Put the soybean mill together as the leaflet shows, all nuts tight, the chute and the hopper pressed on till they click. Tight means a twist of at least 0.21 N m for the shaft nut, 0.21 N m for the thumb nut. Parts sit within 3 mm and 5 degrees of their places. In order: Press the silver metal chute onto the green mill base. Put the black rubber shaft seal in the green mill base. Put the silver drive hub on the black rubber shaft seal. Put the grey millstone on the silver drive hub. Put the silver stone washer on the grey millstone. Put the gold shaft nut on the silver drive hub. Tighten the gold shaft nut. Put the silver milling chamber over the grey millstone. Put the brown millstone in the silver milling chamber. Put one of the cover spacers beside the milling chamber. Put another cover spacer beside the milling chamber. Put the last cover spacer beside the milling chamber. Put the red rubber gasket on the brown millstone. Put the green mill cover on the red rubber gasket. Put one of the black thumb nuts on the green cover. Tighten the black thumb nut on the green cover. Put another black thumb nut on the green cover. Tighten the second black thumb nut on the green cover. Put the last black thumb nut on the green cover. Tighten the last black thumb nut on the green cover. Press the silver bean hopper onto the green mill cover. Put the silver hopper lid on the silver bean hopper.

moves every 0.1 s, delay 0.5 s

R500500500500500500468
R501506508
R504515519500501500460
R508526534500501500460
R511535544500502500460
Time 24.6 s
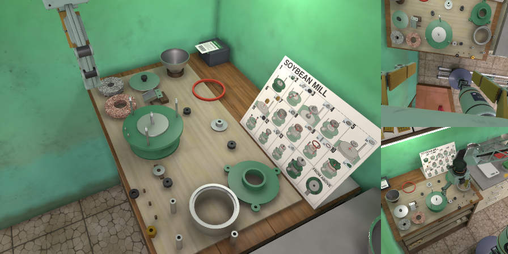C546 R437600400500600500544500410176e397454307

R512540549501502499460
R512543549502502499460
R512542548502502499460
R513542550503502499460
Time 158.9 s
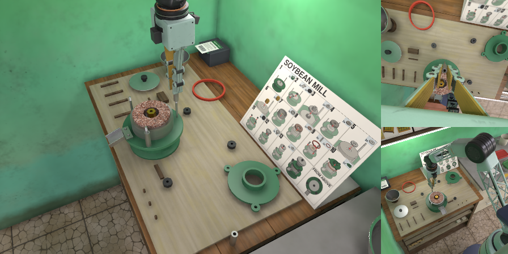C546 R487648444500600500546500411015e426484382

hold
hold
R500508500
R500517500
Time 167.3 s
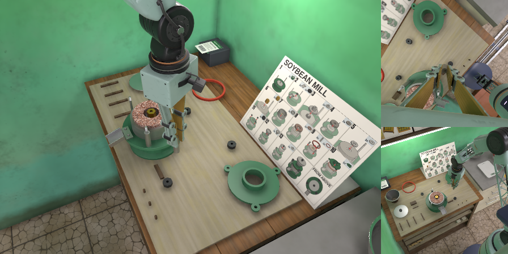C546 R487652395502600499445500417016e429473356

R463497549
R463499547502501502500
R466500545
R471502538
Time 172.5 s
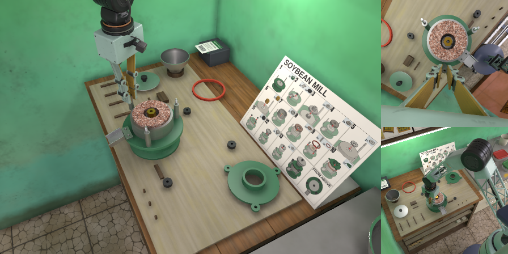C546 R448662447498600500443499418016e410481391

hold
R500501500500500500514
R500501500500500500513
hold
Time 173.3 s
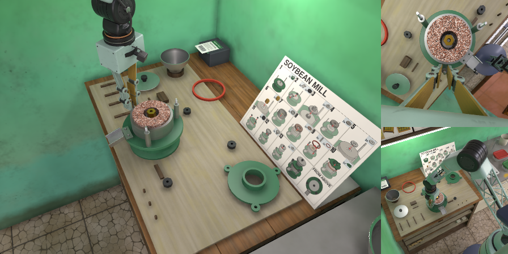C546 R448668447499600500443499418021e412484394

hold
R500484500
R501468501
R506459505
R516465514
R538484532
R556502546499500500532
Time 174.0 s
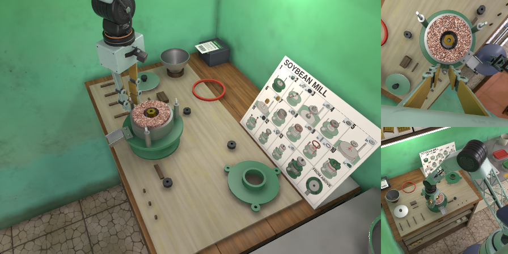C546 R448668447499600500443499418030e412484394

R562519550
R555524544500500499540
R549528539502500498540
R547535539502500498540
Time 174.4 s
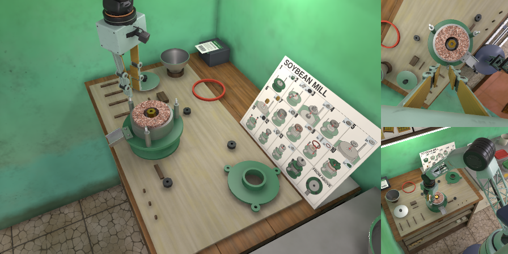C546 R452653451499600501443500418030e408478387

R547539537502500498540
R547539537502500497540
R547539537503500497540
R546539538503500497540
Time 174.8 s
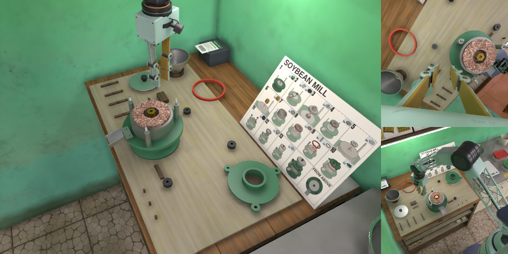C546 R476659470497600498443497418046e422494400

R543537536503500497540
R539534533503500497537
R533529527
R527525522
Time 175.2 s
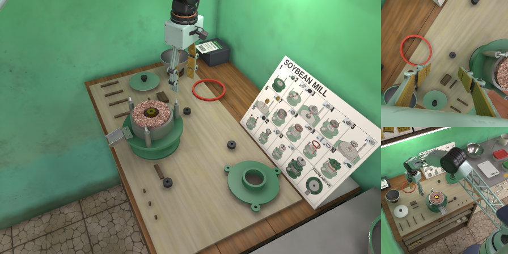C546 R495674486497600497443496418103e436517412

R519517515
R513511510502500497500
R507505505
hold
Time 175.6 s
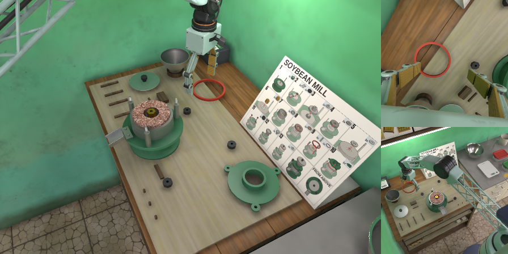C546 R512688500497600498443496418160e447543422

hold
R500500500
hold
hold
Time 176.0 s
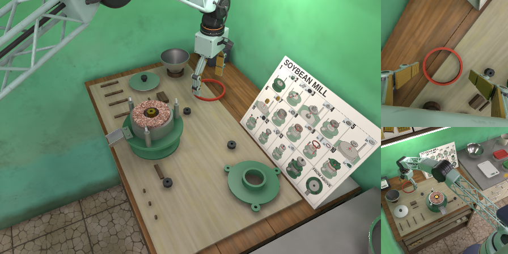C546 R519694505498600499443498418161e451558425

hold
R501501500
hold
hold
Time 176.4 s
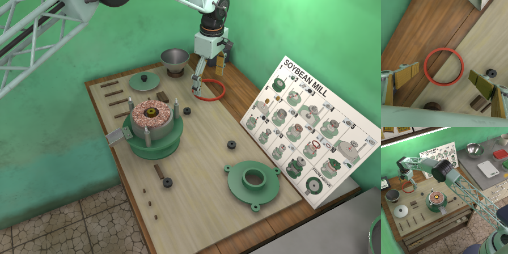C546 R519695506500600500443500418161e451557425

hold
R500507500
R500514500
R500515501
R500509501
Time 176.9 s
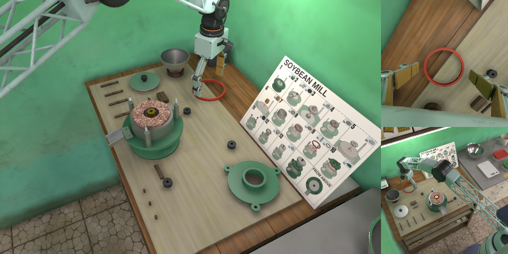C546 R519695506500600500443500418161e451557425

R500505501
R500504500
R500502500
R500500500500500500468
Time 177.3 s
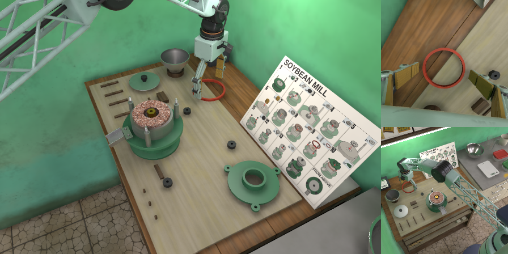C546 R519699506500600500443499418161e452559426

hold
hold
hold
hold
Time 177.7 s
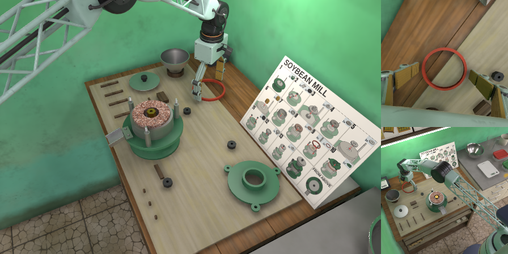C546 R519701506500600500443500418161e452561426

hold
hold
hold
hold
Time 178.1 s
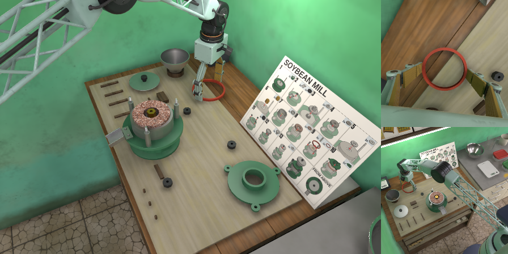C546 R519701506500600500443499418142e452562426

hold
R500499500
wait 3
R497487495
R492473489
R484461479
R478460471500501500500
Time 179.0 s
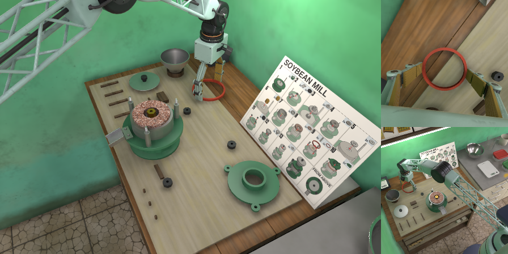C546 R519701506500600500443500418142e452561426

R474458465
R472455461
R472456460
R471457459
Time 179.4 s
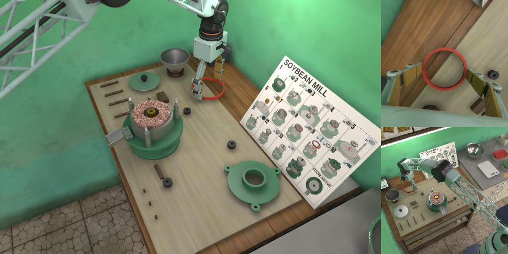C546 R518696504500600500443500418142e451555424

R470458457
R470460456497501503500
R467469454
R463480451
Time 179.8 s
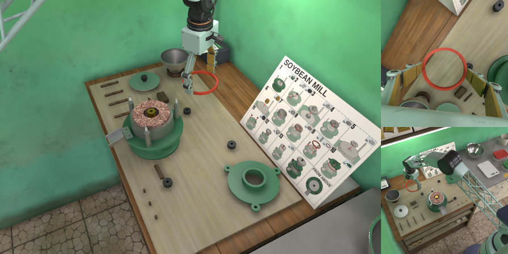C546 R508678490503600503443504418142e443526414

R461491449
R461496448497501502500
R462499450
R464503453
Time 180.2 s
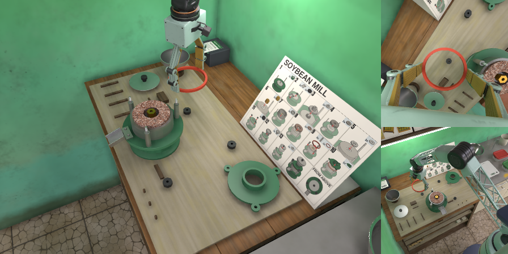C546 R495661472502600503442504418142e433502401

R471511462
R481520474
R491521487
R497516495
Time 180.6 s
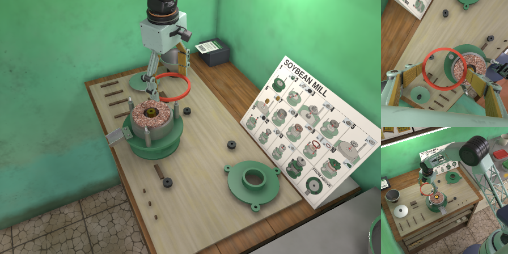C546 R480655451502600502442503419142e423486388

R499507499
hold
hold
R500500500
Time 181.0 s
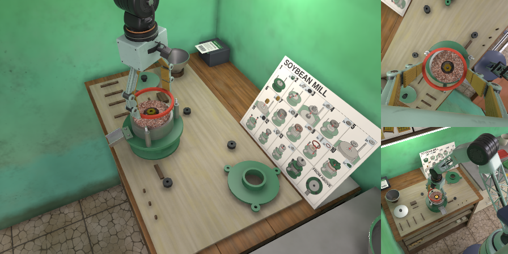C546 R467659435502600502441502419142e419480382

R500502500
R500503500
R501504500
R501505500
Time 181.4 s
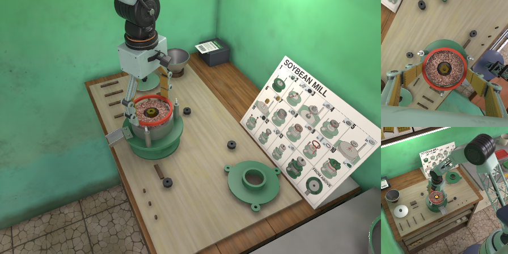C546 R467664434500600500441500419142e421482384

R500505500
R500505500
R500506500
R500506500
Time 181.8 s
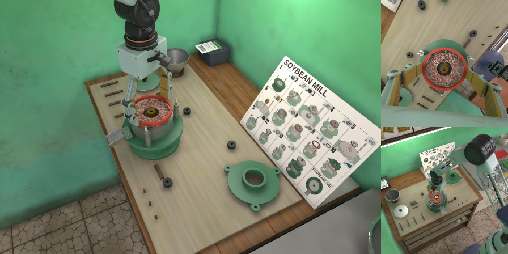C546 R467664434500600500441500419142e421483384

R500506500
R500505500
R501504501
R500500500
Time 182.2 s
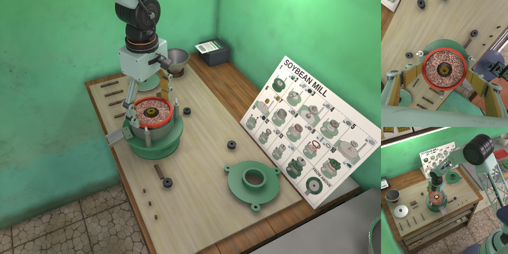C546 R467666434500600500441500419142e423484385

hold
hold
hold
hold
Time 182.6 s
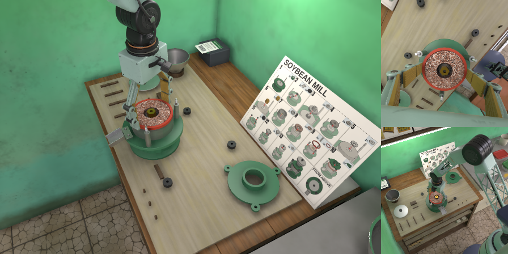C546 R467668434500600500441500419142e423485386

hold
R501500501500500500515
R501500501500500500514
R500500500
hold
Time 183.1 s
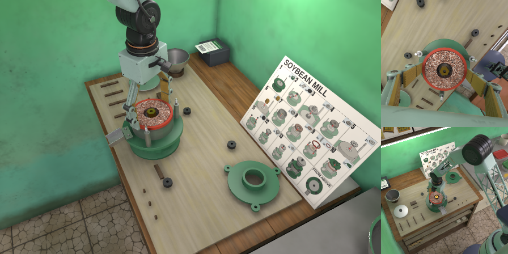C546 R467668434500600500441500419142e423485386

hold
hold
hold
hold
R501485500
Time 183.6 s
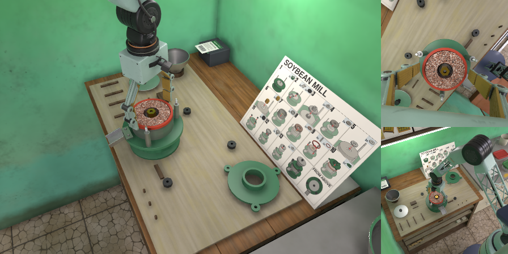C546 R467668434500600500441500419156e423485386

R504469498
R517460490
R533466482500500500468
R547485474
R553503469500500501460
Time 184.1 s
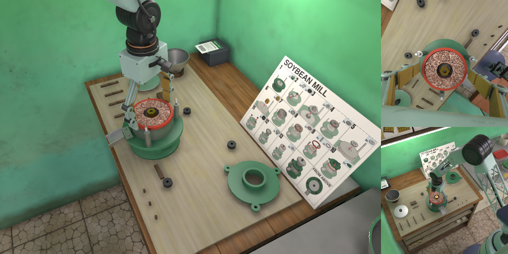C546 R467668434500600500441500419156e423485386

R557518469499500501460
R557523469499501500460
R554525469499501498464
R554527468
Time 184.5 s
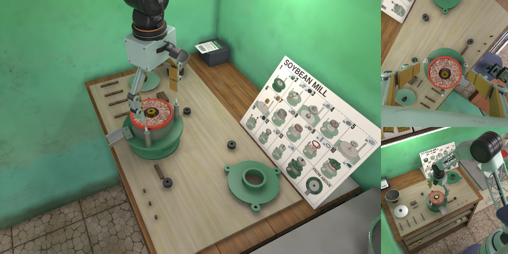C546 R476654429501600500441501419156e421478377

R554526468
R555526468
R554525468
R553524468
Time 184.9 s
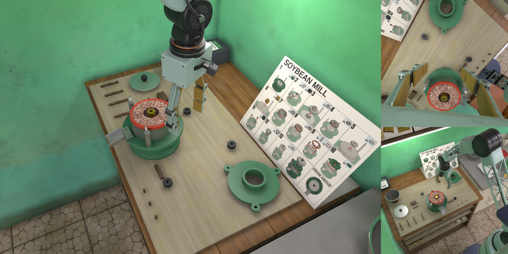C546 R499660416498600500441499419106e437485371

R550523470
R546522473
R539519478
R531515482
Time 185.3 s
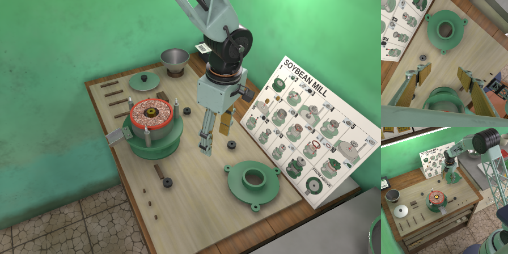C546 R522671403498600500441499419091e454496366

R521510487
R513507491
R506503496
hold
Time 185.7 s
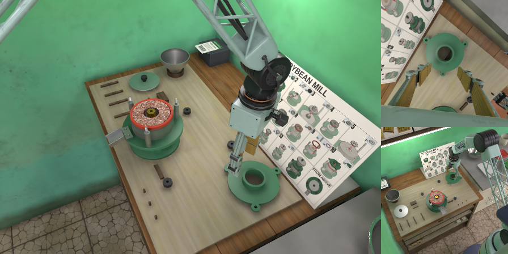C546 R542680392498600500441499419091e469507360

hold
hold
R500512500
R500522500
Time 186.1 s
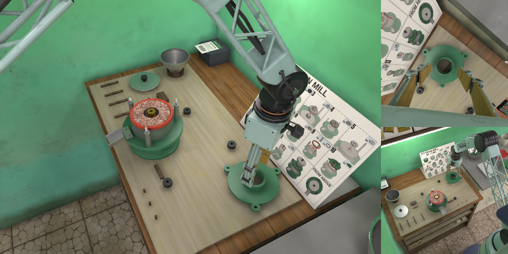C546 R550684387499600500441499419091e475514356

R500525500
R500516500
R500507500
hold
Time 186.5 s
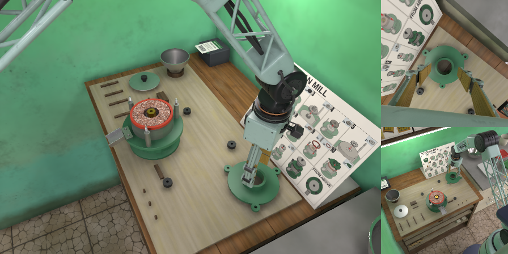C546 R550684387500600500441500419091e475513357

hold
R500500500500500500468
hold
hold
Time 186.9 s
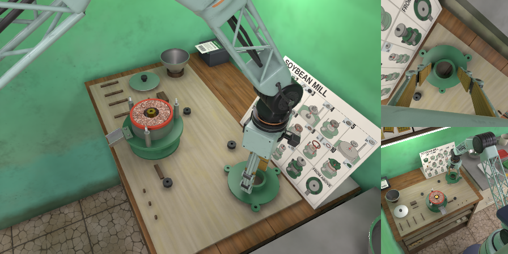C546 R550692387500600500441500419091e478519358

hold
hold
hold
hold
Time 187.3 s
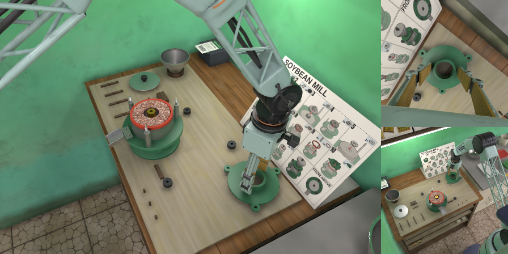C546 R550693387500600500441500419091e478519358

hold
R494486503
R486472508
R471461515
R460459522
R455460525
